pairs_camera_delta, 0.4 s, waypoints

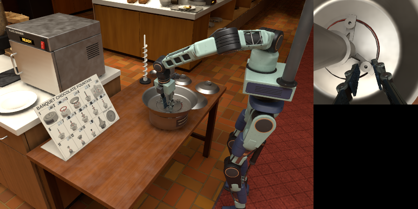R 62 9 1422, 14 73 67, 75 37 -55, 31. Base. Camera 923, 1 -84 -54

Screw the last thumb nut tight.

position x=+3 y=+1 z=-1 rotation rx=+0.3 ry=-26.2 rz=-17.0 | base forward=+0 left=+0 turn_left=+0.0
